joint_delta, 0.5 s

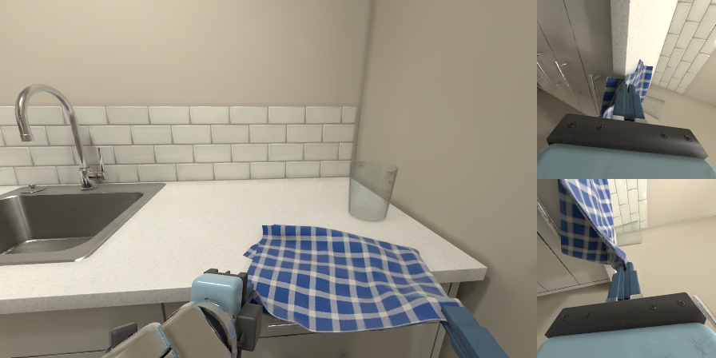R joints -7 50 90 121 36 -42 9, 229 292 952, 21 97 9, -2 -8 100, 3. L joints -1 -81 25 124 -61 104 -46, -34 379 937, 25 87 -43, 11 41 90, 1. Torso joints 250. Camera -21 94 1200, 9 95 -29, 100 -9 0

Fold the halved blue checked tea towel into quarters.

R500500500500501500500497 L494486504506493501489499
